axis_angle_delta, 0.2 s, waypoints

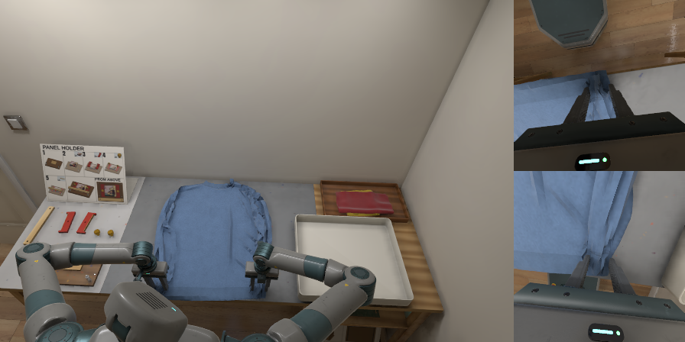R 485 -230 17, 0 5 -100, 0 -100 -5, 46. L 463 188 18, 0 -5 -100, 0 100 -5, 46. Base. Camera -168 -234 1349, 71 3 -70, 5 -100 2

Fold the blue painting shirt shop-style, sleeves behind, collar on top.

right position: 0.0 0.1 -0.4
left position: 0.0 -0.1 -0.4
base: 0.0 0.0 0.0
